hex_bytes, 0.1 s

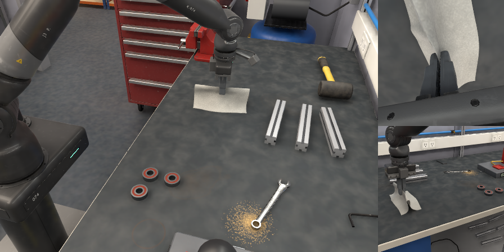R 109 513 868, 1 100 8, -15 8 -99, 2. Camera 1416, 0 61 79, 100 0 0

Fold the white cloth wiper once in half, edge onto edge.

8037FA7998727FD806FFF
